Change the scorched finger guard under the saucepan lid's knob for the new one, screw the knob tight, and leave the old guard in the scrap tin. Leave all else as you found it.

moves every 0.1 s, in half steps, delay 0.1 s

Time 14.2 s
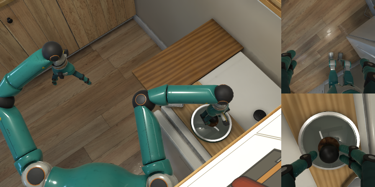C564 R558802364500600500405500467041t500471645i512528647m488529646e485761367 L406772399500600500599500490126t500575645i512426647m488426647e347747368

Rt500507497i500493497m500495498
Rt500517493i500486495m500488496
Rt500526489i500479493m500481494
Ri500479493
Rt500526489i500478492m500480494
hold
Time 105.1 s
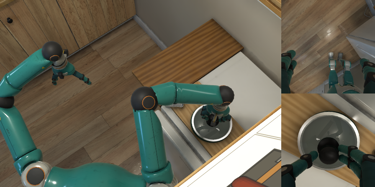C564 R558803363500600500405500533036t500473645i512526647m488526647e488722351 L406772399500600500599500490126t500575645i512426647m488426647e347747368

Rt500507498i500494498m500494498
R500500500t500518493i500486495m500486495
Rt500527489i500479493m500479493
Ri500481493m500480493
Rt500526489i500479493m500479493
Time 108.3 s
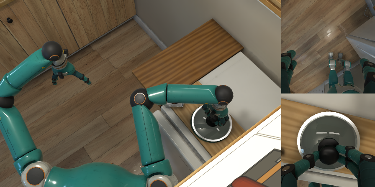C564 R558804364500600500570500428030t500476644i512523646m488524646e483754366 L406771399500600500599500490126t500575645i512426647m488426647e347747368

R499510498501618502500e505530507
R502512499501618502500e507526506
R500510500501618502500e503514503
R500510500501610502500e503506501
R500510500501600502500e503506501
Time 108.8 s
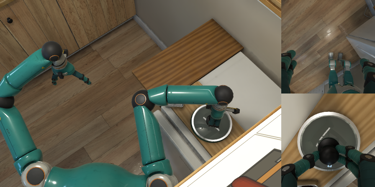C564 R558804364501600500469501405030t500476644i512523646m488523646e485760367 L406771399500600500599500490126t500575645i512426647m488426647e347747368

R500510500501584502500e499488498
R500510500500566500500e497488497
R500510500500540500500e497498499
hold
hold
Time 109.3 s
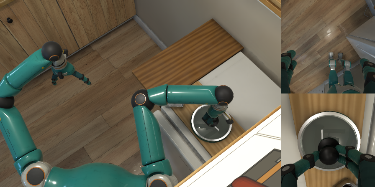C564 R558804364501600500417501444030t500476644i512523646m488524646e484758367 L406771399500600500599500490126t500575645i512426647m488426647e347747368

hold
R500508500t500520493i500485496m500483495
R502504499t500507498i500495499m500494499
R502500499t500499500i500501500m500501500
R500492500t500498500i500502500m500502500
R500476500t500497500i500503500m500503500
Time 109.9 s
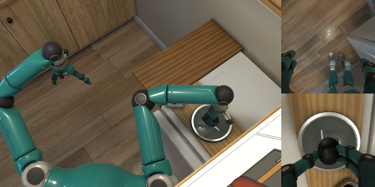C564 R558803364500600500417500445033t500474645i512524646m488526646e485758367 L406772399500600500599500490126t500575645i512426647m488426647e347747368

R497458499t500497500i500504500m500503500
R488444503500500500500t500487500i500514500m500512500
R474438509t500486500i500515500m500513500e477448482
R453442516m500511500e453442472
R434450520t500495500i500506500e442464473
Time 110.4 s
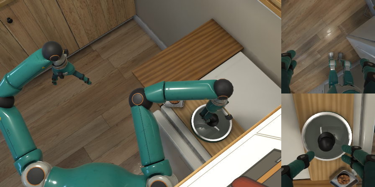C564 R554791365500600500416500445058t500461645i512537646m488537647e482751364 L406772399500600500599500490126t500575645i512426647m488426647e347747368

R431460521t500498501e442488477
R439466520e452494479
R451472517
R464480511
R481488506
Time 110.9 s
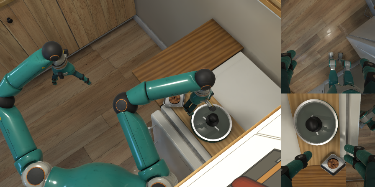C564 R538781370501600500416501445065t500458646i512541646m488540647e469746358 L406772399500600500599500490126t500575645i512426647m488426647e347747368

hold
hold
R500502500
hold
hold
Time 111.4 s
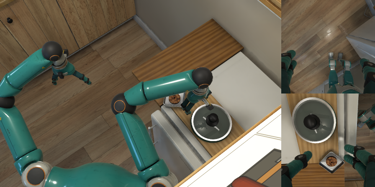C564 R537780370500600500416500445065t500458646i512541646m488540647e467746358 L406772399500600500599500490126t500575645i512426647m488426647e347747368

hold
hold
hold
hold
hold
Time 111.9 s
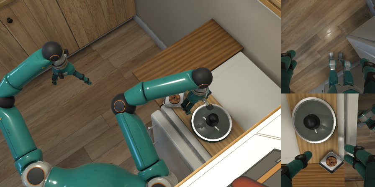C564 R537780370500600500416500445065t500458646i512541646m488540647e467746358 L406772399500600500599500490126t500575645i512426647m488426647e347747368

done
